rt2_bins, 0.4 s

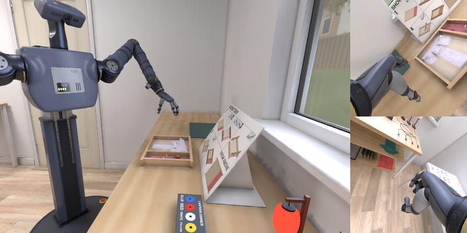R 338 -475 95, 0 0 -100, 98 21 0, 19, tips 17 23 106, 17 71 108, 6 44 74, -10 40 66, -21 39 60. L 265 495 164, 0 0 -100, -94 -34 0, 96, tips 15 12 123, 21 -106 124, 4 -106 126, -12 -107 122, -28 -104 103. Base. Camera 1017 -297 408, -63 74 -24, 75 66 2

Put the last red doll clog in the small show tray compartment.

0 129 128 128 128 128 130 203 128 128 128 128 128 128 128 128 128 128 128 128 128 128 128 127 128 128 128 128 128 0 128 128 128 128 128 128 128 128 128 128 128 128 128 128 128 149 128 127
